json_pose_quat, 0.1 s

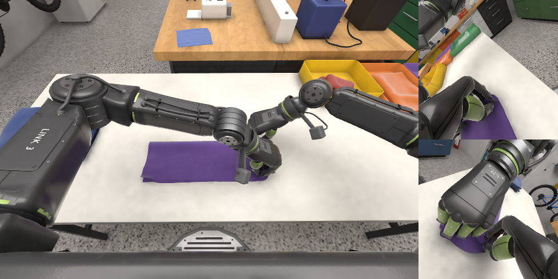R 414 -155 27, 0 0 -100, -1 100 0, 0, tips 15 44 122, 21 58 126, 4 55 125, -12 51 122, -27 53 109. L 315 -151 24, 0 0 -100, -1 100 0, 0, tips 15 -44 122, 21 -55 125, 4 -56 125, -13 -52 122, -28 -53 109. Base. Head 0 55. Camera 95 -2 510, 57 0 -82, 0 -100 0
{"right": {"position": [0.414, -0.155, 0.027], "rotation": [0.000, 0.007, -1.000, -0.001], "gripper": 0.000, "thumb": [0.015, 0.044, 0.122], "index": [0.021, 0.058, 0.126], "middle": [0.004, 0.055, 0.125], "ring": [-0.012, 0.051, 0.122], "little": [-0.027, 0.053, 0.109]}, "left": {"position": [0.315, -0.151, 0.024], "rotation": [0.000, 0.003, -1.000, 0.000], "gripper": 0.000, "thumb": [0.015, -0.044, 0.122], "index": [0.021, -0.055, 0.125], "middle": [0.004, -0.056, 0.125], "ring": [-0.013, -0.052, 0.122], "little": [-0.028, -0.053, 0.109]}, "base": [0.000, 0.000, 0.000], "head": [-0.001, 0.961]}

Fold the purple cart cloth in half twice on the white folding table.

{"right": {"position": [0.414, -0.156, 0.025], "rotation": [-0.001, 0.008, -1.000, -0.001], "thumb": [0.017, 0.053, 0.119], "index": [0.020, 0.048, 0.122], "middle": [0.004, 0.052, 0.124], "ring": [-0.012, 0.052, 0.121]}, "left": {"position": [0.315, -0.151, 0.021], "rotation": [0.000, 0.004, -1.000, -0.002], "thumb": [0.017, -0.054, 0.118], "index": [0.020, -0.047, 0.122], "middle": [0.004, -0.052, 0.124], "ring": [-0.013, -0.051, 0.122]}}
